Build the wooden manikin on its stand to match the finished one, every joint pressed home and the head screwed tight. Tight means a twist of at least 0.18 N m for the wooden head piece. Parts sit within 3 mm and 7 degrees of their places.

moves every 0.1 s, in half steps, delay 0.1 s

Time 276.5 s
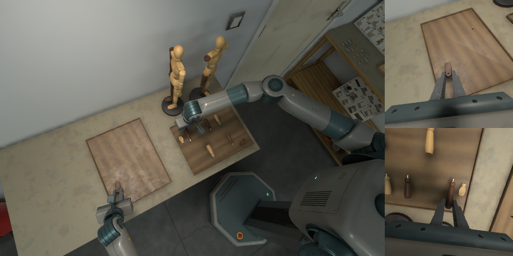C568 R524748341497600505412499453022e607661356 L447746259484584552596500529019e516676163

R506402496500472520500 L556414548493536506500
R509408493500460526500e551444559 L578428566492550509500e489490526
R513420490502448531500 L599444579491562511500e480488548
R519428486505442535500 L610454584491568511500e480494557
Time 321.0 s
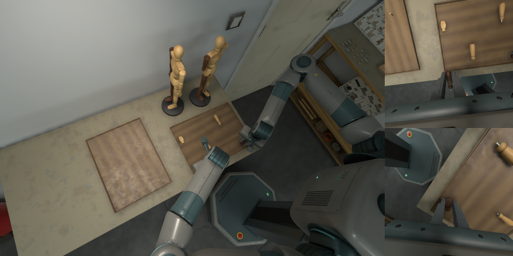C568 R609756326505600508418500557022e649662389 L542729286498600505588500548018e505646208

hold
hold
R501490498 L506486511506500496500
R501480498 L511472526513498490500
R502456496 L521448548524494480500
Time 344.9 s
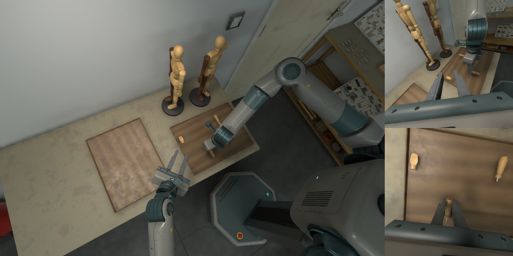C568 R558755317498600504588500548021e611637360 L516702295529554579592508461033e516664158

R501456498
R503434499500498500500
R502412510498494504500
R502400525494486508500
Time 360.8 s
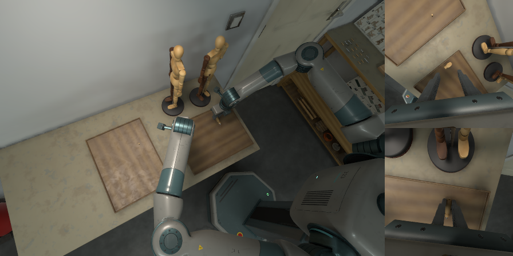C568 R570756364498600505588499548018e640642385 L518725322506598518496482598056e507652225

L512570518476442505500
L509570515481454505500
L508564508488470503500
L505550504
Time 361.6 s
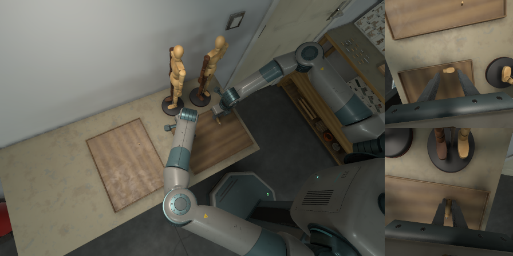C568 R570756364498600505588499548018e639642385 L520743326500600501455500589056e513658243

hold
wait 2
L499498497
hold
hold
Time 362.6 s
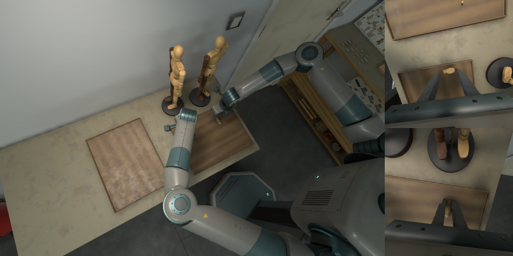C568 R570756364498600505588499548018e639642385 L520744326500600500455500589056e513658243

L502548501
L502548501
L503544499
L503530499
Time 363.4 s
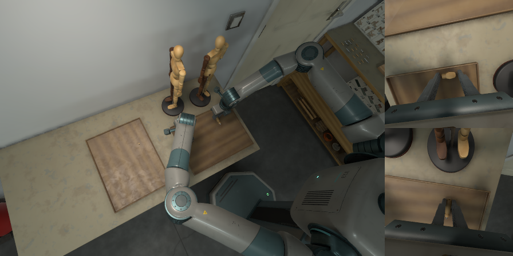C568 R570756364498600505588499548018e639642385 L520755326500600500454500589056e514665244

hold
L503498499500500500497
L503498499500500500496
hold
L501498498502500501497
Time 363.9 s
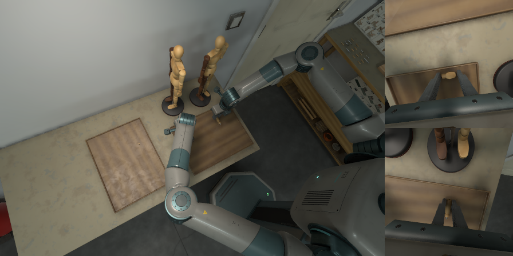C568 R570756364498600505588499548018e639642385 L520755326500600500454500589052e515665244

hold
L501498498500500500497
hold
L503498499500500500497
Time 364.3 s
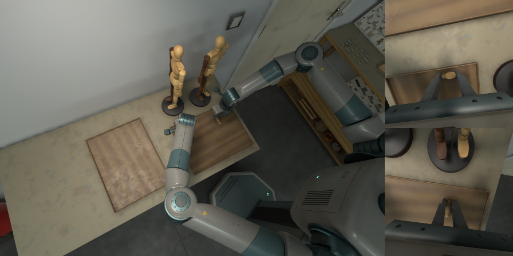C568 R570756364498600505588499548018e639642385 L520755326500600501454500589046e514665244

hold
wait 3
L503496499
L506494501
L514494504
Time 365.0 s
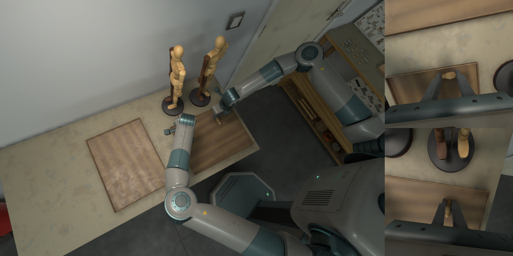C568 R570756364498600505588499548018e639642385 L520755326500600501454499589044e514665244

L519494506
L525496507
L525500507
L520502504
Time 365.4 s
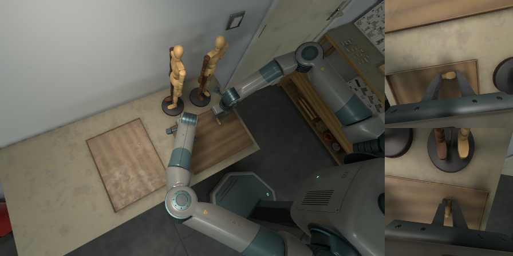C568 R570756364498600505588499548018e639642385 L522755327500600501454499589044e515665245

hold
L504502500
L503500499
hold
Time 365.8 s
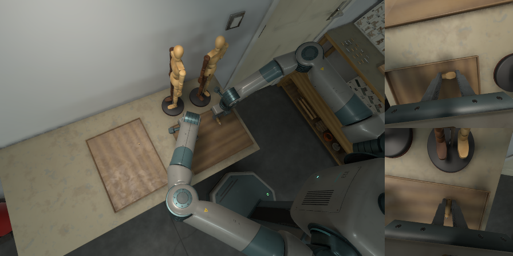C568 R570756364498600505588499548018e639642385 L525755328500600501454499589044e515665246

hold
L503498499500500500512
hold
hold
L501498498
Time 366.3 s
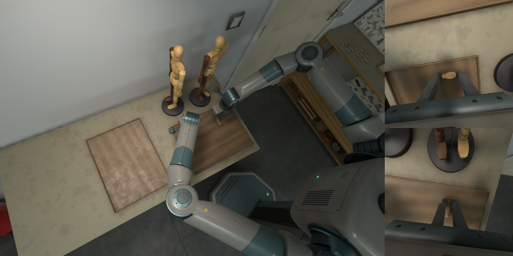C568 R570756364498600505588499548018e639642385 L525755328500600501454500589056e515665246

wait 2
L501490498
L502482496
L502466496500504500500
L502452494500510500500
L502442496498524499500
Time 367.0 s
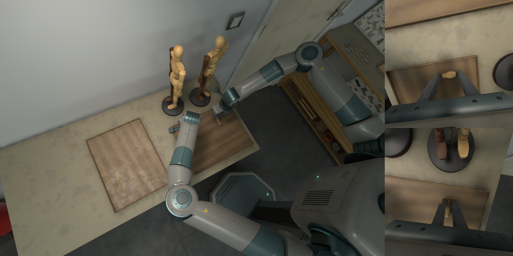C568 R570756364498600505588499548018e639642385 L525753328500600501455500589056e515664245

L501436498498538499500
L503438499496554498500
L502442501496564498500
L500450500497570497500
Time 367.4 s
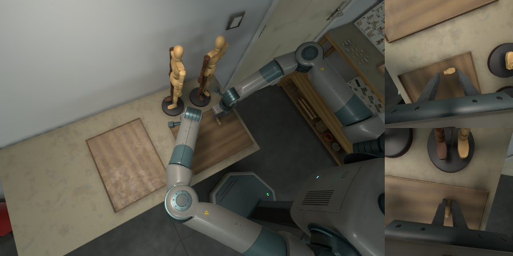C568 R570756364498600505588499548018e639642385 L525743328501600500473501596056e514658245

L499458502497572497500
L499466502497572497500
L501474503497572497500
L501482503498572495500
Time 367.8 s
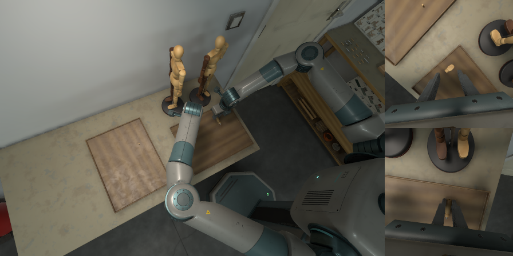C568 R570756364498600505588499548018e639642385 L524736328502600497514502599056e514654246

L500490504498574495500
L500496504498574495500
L500502504498574495500
L499508502499572493500
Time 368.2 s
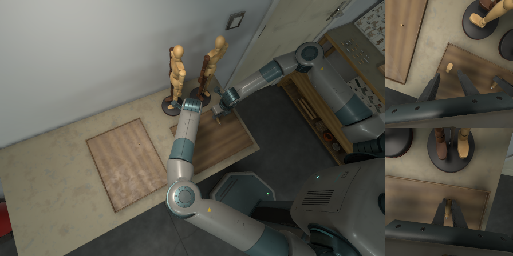C568 R570756364498600505588499548018e639642385 L524734329503600495554503584056e515654248

L499516502499568493500
L499528502501558494500
L502536501500544496500
L503538499501528498500
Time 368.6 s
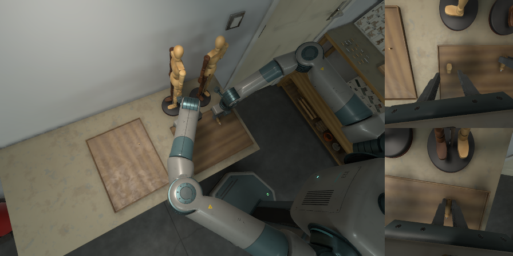C568 R570756364498600505588499548018e639642385 L524737330505600492583500556056e516656251

L504532495
L504522495500506500500
hold
hold
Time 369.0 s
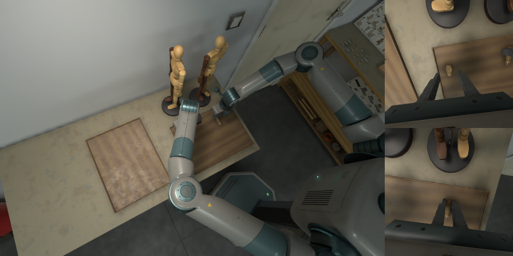C568 R570756364498600505588499548018e639642385 L524743330505600492589499546056e517659251

L501498498
hold
hold
L501498498500500500497
L501498498500500500496
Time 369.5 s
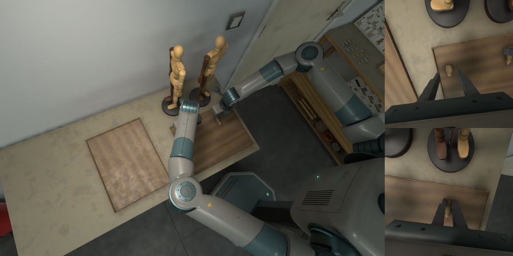C568 R570756364498600505588499548018e639642385 L524743330505600492589499545056e517659251

hold
L503498499500500500497
hold
L501498498500500500497
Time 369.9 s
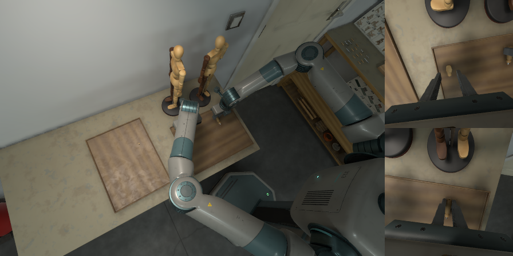C568 R570756364498600505588499548018e639642385 L524743330505600491589499545049e517659251

hold
L501498498500500500497
hold
L503498497500500500497
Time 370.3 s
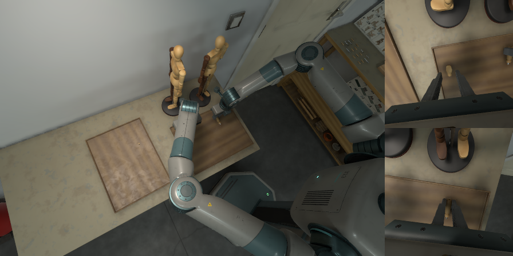C568 R570756364498600505588499548018e639642385 L524743330505599491589499545043e517659252

hold
hold
L501498498
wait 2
L501506498500500500504e504500510
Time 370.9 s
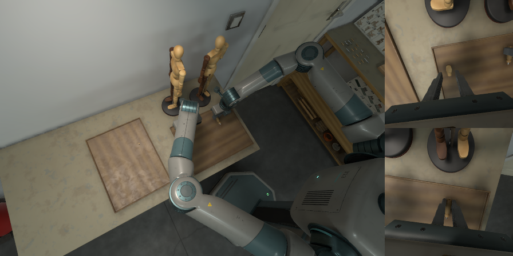C568 R570756364498600505588499548018e639642385 L524743329505599491589499545040e517659251

L501518498
L503534497502500501497
L504546495
L505552493
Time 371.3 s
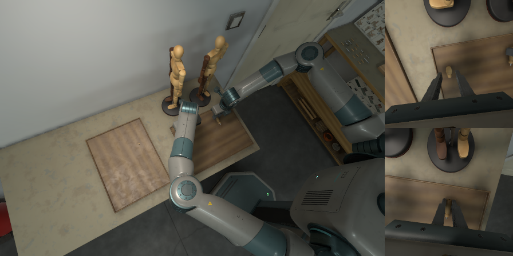C568 R570756364498600505588499548018e640642385 L524747329505600492589499545041e517660252

L502548494500500500500
L502534494
L502520496
hold
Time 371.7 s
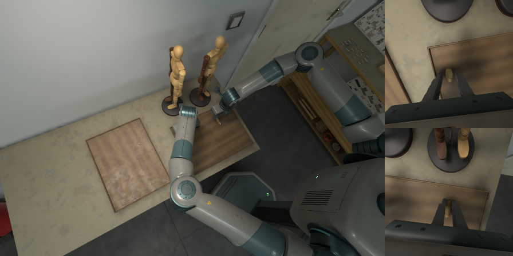C568 R570756364498600505588499548018e640642385 L524755329505599491589499545041e518665252

hold
hold
hold
L501498498500500500460
hold
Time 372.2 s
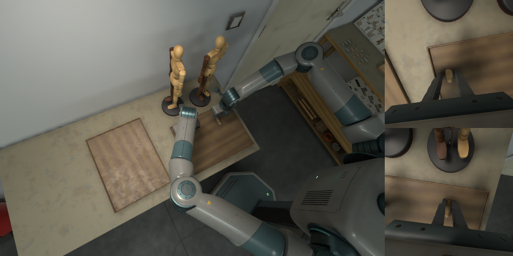C568 R570756364498600505588499548018e640642385 L524756329505600492589499545041e518665252

hold
hold
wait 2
R503488499 L503490499
R503476499 L503478499
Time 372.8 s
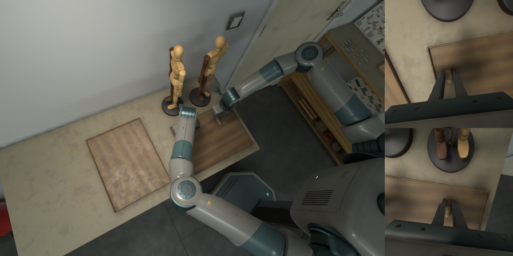C568 R570756364498600505588499548018e640642385 L524756329505600491589499545023e518665252

R503452499 L502452501
R503428497499498502500 L502428501
R503410497497492507500 L506408502502492494500
R504402500491484516500 L511402505504482486500
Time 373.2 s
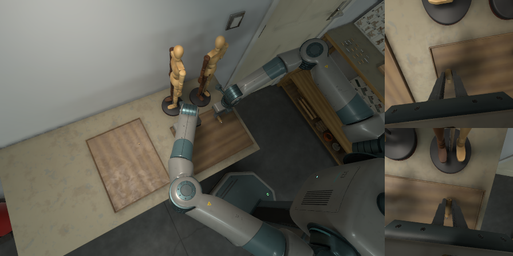C568 R571747364497600505587500549018e641638386 L524747329505600492589499545023e517662252

R505408504486472527500 L519410512507468475500
R506414511484462539500 L526422522507456464500
R507420520482456547500 L534438532507446457500
R506418527484454554500 L544448538506442455500
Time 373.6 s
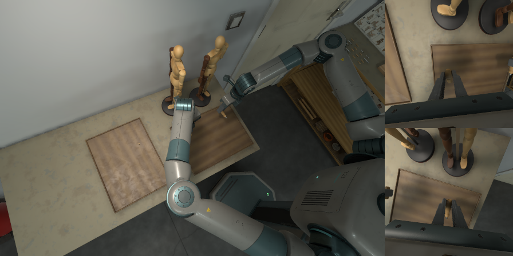C568 R571732365481598496577518562018e656632391 L527733332521598498578485561023e515657249

R507416534488454560500 L556456543503440453500
R510410539494456565500 L562460548501442451500
R514400545500460567500e653546513 L568464555498442449500
R516394548503464569500e644546503 L573470559496442448500
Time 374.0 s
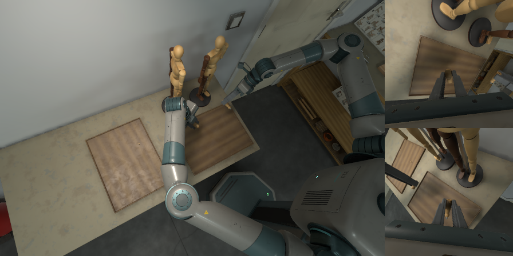C568 R572718371453586480547544577018e682637398 L536726340545589511545466583023e515660247

R518386549507468570500 L577470563492444447500
R518384549513470573500 L581472565490446446500
R518378549517476572500 L584466568489448443500
R519374547519480573500 L589462573488450443500
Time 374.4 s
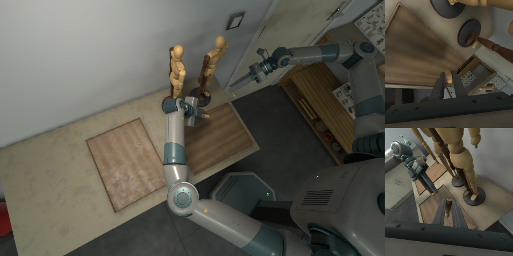C568 R575700380427562471512552584018e706644398 L549721351564573526505463593023e517667249

R524370541521482572500 L591458571486452440500
R528366536525486574500 L592456570485454439500
R534366527526488572500 L591450567484458436500
R535370519524492567500 L590440569484460435500
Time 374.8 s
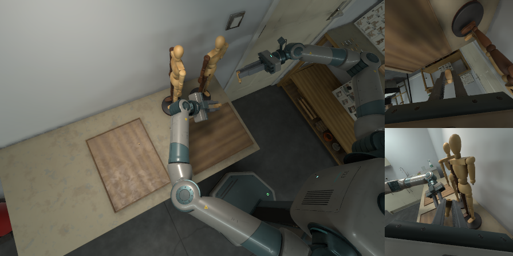C568 R579678387410531469483540590018e722655395 L564715364576551540468475591023e520676251

R528392510520494554500 L589426571482464434500
R519420502515496541500 L588416570483468432500
R510452498509496525500 L584406564484474435500
L572400557487478438500
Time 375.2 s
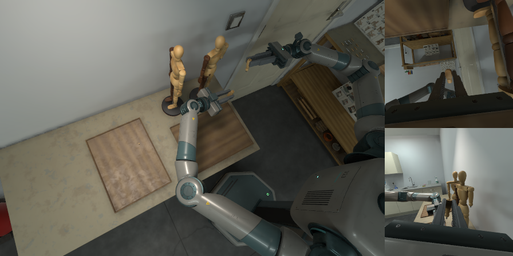C568 R584661390405507468471523593018e730663391 L580703376581525553445501584023e525684255

R501490494 L555404545491484450500
R499496493499500502500 L536410533495488465500
L519428521497494481500
L508444512
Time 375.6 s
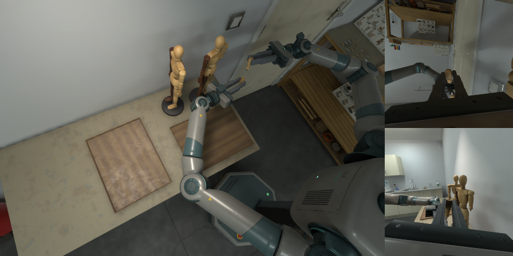C568 R584660390405504468469521593018e730665391 L588687385580506560441521578023e530687259

L502462505
L499476502
hold
hold
